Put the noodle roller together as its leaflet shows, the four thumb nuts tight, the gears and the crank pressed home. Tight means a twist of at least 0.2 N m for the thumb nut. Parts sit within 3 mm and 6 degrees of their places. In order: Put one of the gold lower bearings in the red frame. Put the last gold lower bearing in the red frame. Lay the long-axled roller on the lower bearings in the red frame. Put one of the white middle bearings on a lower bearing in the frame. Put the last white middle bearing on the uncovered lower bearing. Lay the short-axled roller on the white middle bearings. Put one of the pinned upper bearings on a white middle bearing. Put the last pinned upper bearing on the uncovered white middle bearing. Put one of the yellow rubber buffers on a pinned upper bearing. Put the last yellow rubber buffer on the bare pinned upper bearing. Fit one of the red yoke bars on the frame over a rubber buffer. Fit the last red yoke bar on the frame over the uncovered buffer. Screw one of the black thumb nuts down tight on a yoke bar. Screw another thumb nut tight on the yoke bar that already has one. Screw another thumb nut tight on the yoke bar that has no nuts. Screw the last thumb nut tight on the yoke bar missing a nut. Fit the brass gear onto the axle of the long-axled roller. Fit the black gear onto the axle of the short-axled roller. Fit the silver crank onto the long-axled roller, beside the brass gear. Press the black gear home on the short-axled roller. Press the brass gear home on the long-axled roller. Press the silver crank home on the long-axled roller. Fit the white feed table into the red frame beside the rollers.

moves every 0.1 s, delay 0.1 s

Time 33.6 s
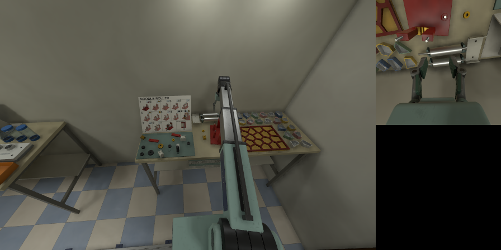C544 R561655457501600500400501500050e559601432

R493505507500474500500
R492505507500474500500
R493505507500475500500
R493505507500475500500
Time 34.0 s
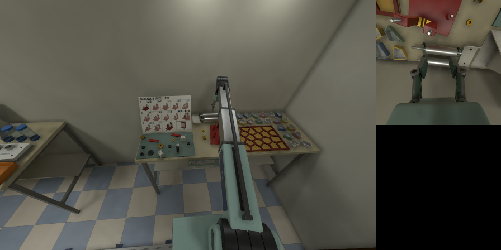C544 R558657459501600500404501472050e557603434

R494506507500475500500
R495507507500474499500
R495509506499474498500
R495512506499475497500
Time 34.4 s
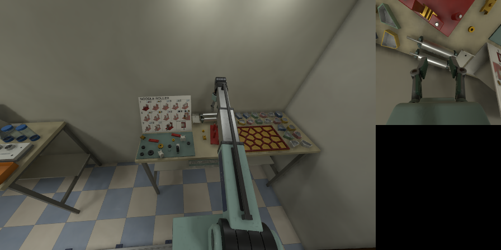C544 R557659461501600501415502447050e555604436

R494514506498475497500
R494515506498475497500
R495515506498475496500
R495515506498475496500
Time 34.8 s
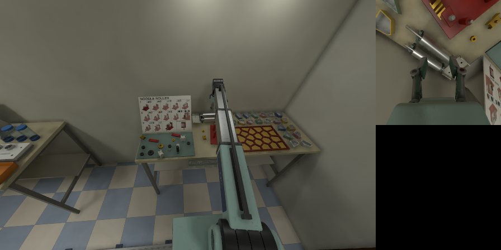C544 R555664463505600499436503424050e551609439

R495515506498475496500
R495515506498475496500
R494515505498475496500
R494515505498475496500
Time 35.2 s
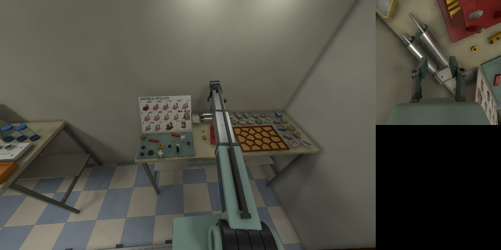C544 R554668465509600499456503410050e548612441

R494515506498475496500
R494515506498475496500
R495516506498475496500
R497519505499477496500
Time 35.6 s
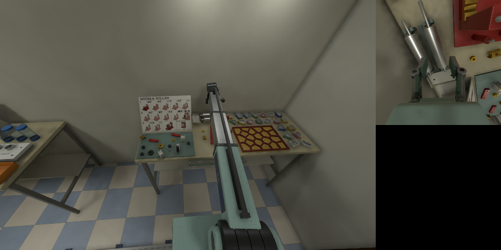C544 R551673466514599500485502401050e544618442

R500522503499480497500
R502522502499484498500
R502519501499488498500
R501513501
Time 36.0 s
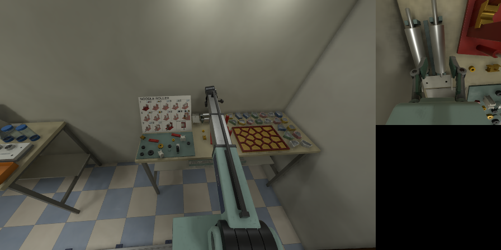C544 R552679467516599502503502400050e542622442

R500507500
hold
hold
hold
R501504500
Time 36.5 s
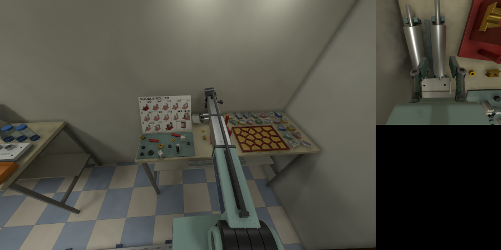C544 R552681467518598502507501400050e542625442

R502507500500499500500
R503513500
R503517499
R504521499
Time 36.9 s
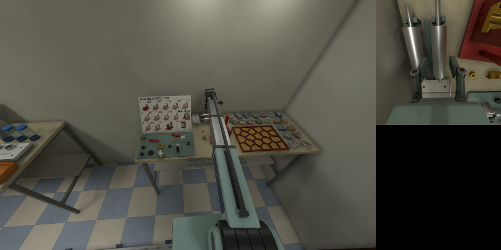C544 R552684467518598503508501400050e542627442

R505524499
R505524499
R504521499
R503517499
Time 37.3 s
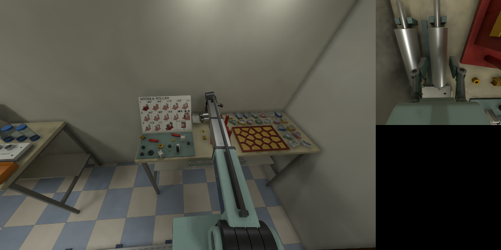C544 R554691467518598502508501400050e544634442

R502513499
R501508500
R501504500501500500500
hold
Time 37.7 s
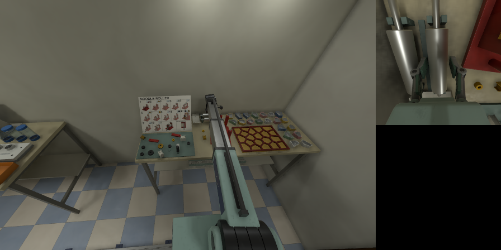C544 R554695467518598503508501400050e544637442

hold
hold
R500500500500500500477
hold
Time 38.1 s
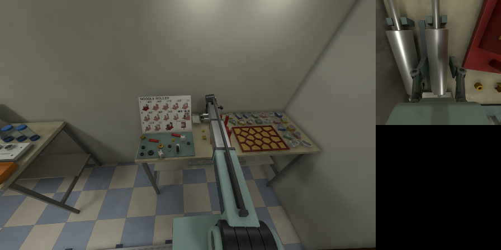C544 R554695467518598503508502400050e544637441

hold
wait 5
R499498500
R499495500
R499491500
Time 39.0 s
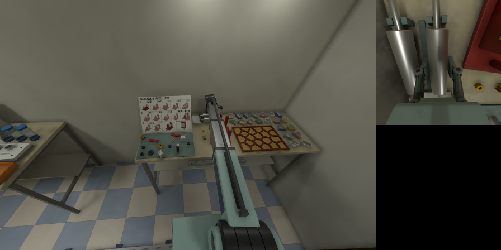C544 R554695467518598503508502400038e544637441

R500485501
R501476501
R501467501
R500453500
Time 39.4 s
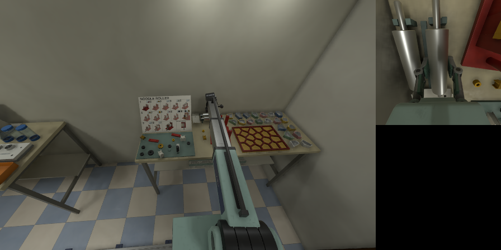C544 R554689467517598503508502400038e544632441

R499442500
R500434500
R501432498
R504436494500506500500
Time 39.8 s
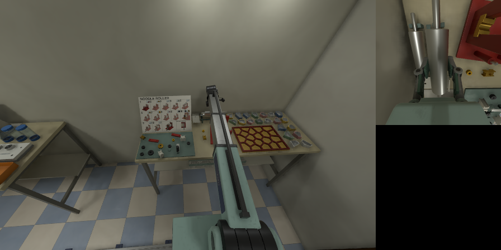C544 R554674467517598503508502400038e544621441

R506441489500512500500
R507446485500519500500
R508451482500523500500
R508463479500525500500
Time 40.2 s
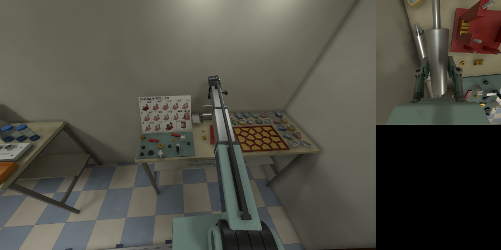C544 R556656464518598501495502400038e545604440

R509476478500525500500
R508488477499525500500
R508494478499525500500
R508496478500526500500
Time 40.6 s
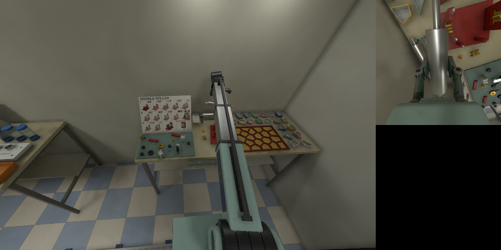C544 R559648457517598496469502405038e548596436

R508497478500526500500
R508497478500526500500
R508498477500525500500
R508498478500525500500
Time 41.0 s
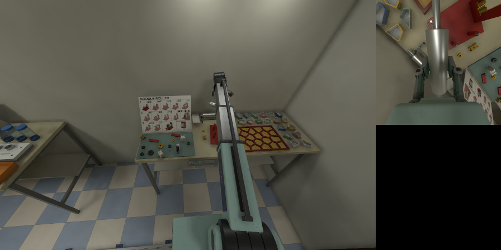C544 R561648450515598491441502420038e552596431

R507499478500525500500
R508498479500525500500
R508498479500525500500
R509498478499525500500
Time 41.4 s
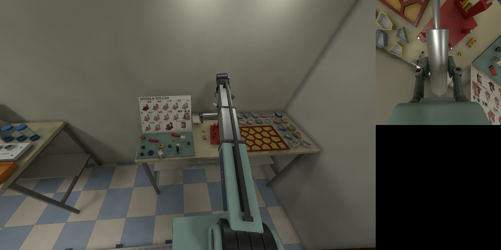C544 R563648444512598488423502436038e555596427

R509497478499525500500
R509498478500525500500
R509497479500526500500
R508498479500526500500
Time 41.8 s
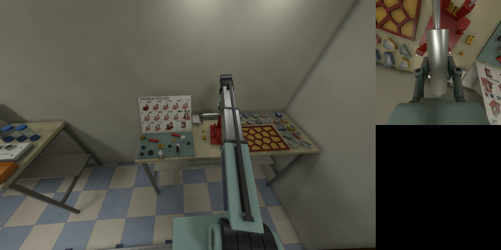C544 R566648437509598485409502459038e559596423

R508498479500526500500
R508500478500525500500
R508501476500525500500
R508505475500524500500
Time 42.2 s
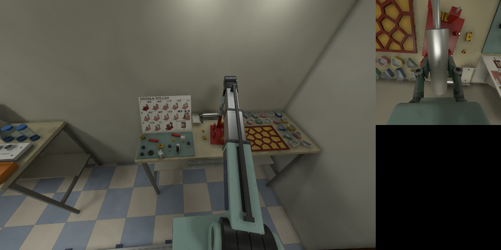C544 R569648431504598483401502486038e564596417

R507509475500522500500
R504512481500516500500
R502514489
R501512496
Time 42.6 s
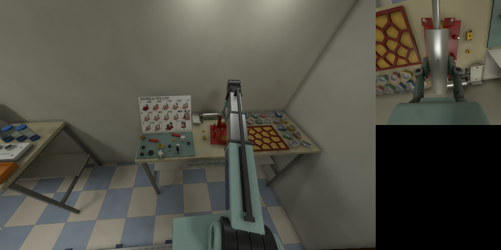C544 R571651424500599483400501508038e568599410

R500509499
R500505500
hold
hold
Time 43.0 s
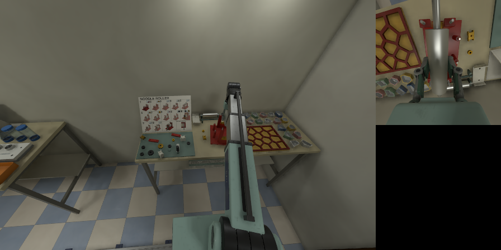C544 R571654423500599483401502510038e568602409

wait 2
R500499499
R500501499
R500504499
R500508499
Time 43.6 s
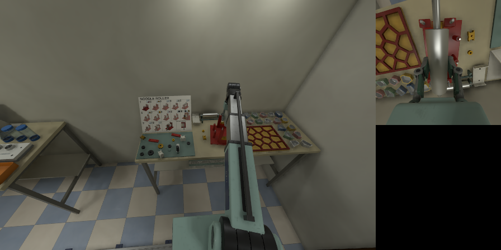C544 R571655423500599483401502510038e568603408

R499513499
R499519499
R499525499
R499529499
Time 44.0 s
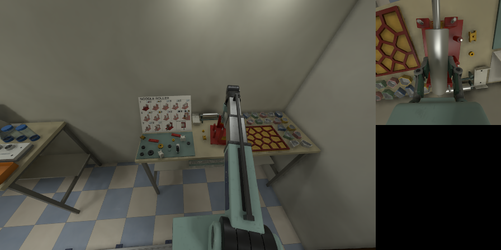C544 R571660423500598483401502510038e568606408

R499531499
R499531500
R500528501
R500525501
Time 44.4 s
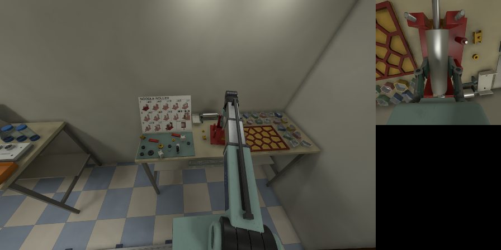C544 R570670423500598483401502510038e568614408

R501519501
R500514500
hold
R500503500
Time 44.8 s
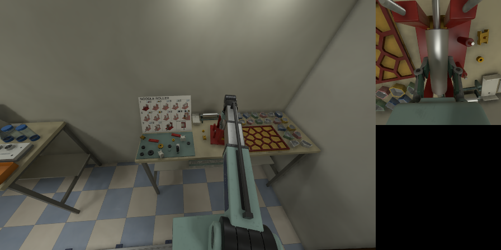C544 R571677423500598483401502510038e568621408

hold
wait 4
R500499499
hold
R500501499
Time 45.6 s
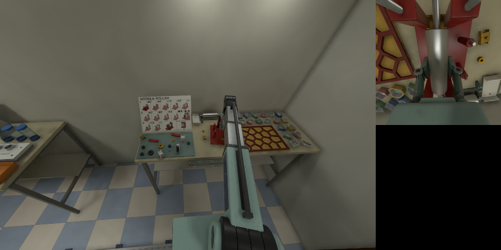C544 R571678423500599483401502510038e568622408

R500503500
R500505500
R501506500
R501507500
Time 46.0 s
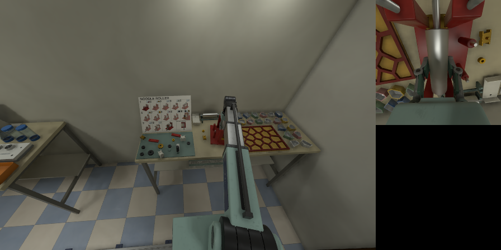C544 R571679423500598483401502510038e568623408

R501507500
R500507500
R500506500
R500505500
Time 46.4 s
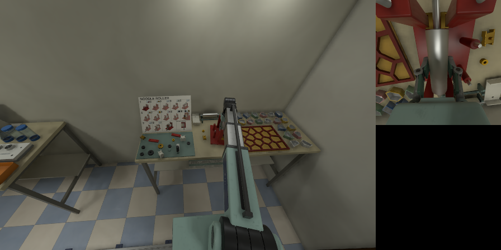C544 R571682423500598483401502510038e568625408

R500504500
hold
R500501500
R500501500
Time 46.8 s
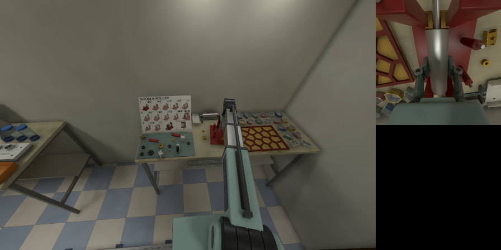C544 R571684423500598483401502510038e568627408

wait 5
R500502500500500500515
R500502500500500500513
hold
hold
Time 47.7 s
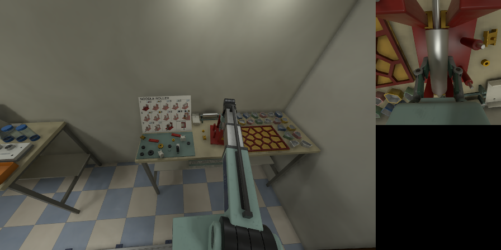C544 R571684423500598482401502510043e568628409

hold
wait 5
R500495500
R500490499
R500481500
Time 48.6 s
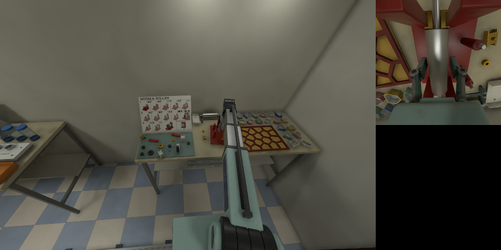C544 R571684423500598482401502510052e568627408

R500474500
R500465500
R499459500500501500494
R494454499500505500500
